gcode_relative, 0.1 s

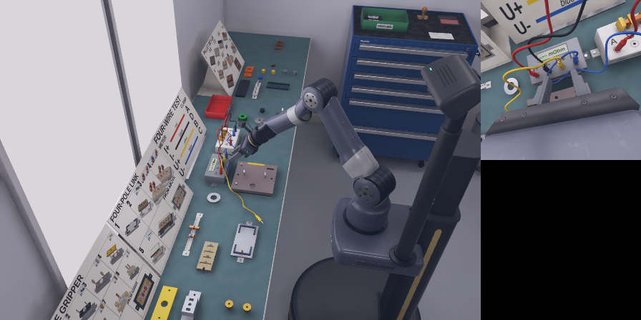R 615 -271 94, 66 0 -75, -4 -100 -3, 40. Base. Camera 306 1166 1335, 14 -74 -65, -98 -19 0

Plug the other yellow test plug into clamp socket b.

G91 G1 X-6.7 Y6.0 Z2.1 A1.2 B2.4 C-1.0 S39.9
